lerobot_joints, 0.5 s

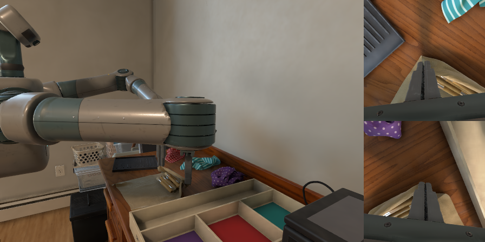R joints 93 48 -97 109 -90 85 -79, 575 -257 56, 0 0 -100, -64 -77 0, 2. L joints 105 6 -113 95 103 -68 124, 559 -57 54, 0 0 -100, 64 -77 0, 2. Torso joints 578. Base. Camera 158 -876 423, 52 84 -18, 85 -52 2
{"right_j1.pos": 93.2, "right_j2.pos": 47.7, "right_j3.pos": -96.9, "right_j4.pos": 109.3, "right_j5.pos": -89.8, "right_j6.pos": 85.0, "right_j7.pos": -78.8, "right_grip.pos": 2, "left_j1.pos": 105.0, "left_j2.pos": 6.0, "left_j3.pos": -112.7, "left_j4.pos": 95.4, "left_j5.pos": 103.4, "left_j6.pos": -68.4, "left_j7.pos": 123.9, "left_grip.pos": 2, "t1.pos": 578.2, "forward.pos": 0.0, "left.pos": 0.0, "turn_left.pos": 0.0}

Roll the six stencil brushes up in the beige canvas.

{"right_j1.pos": 92.7, "right_j2.pos": 49.7, "right_j3.pos": -97.0, "right_j4.pos": 114.6, "right_j5.pos": -90.5, "right_j6.pos": 84.8, "right_j7.pos": -75.3, "right_grip.pos": 4, "left_j1.pos": 106.1, "left_j2.pos": 6.0, "left_j3.pos": -113.6, "left_j4.pos": 100.1, "left_j5.pos": 102.9, "left_j6.pos": -66.4, "left_j7.pos": 128.1, "left_grip.pos": 4, "t1.pos": 578.1, "forward.pos": 0.0, "left.pos": 0.0, "turn_left.pos": 0.0}
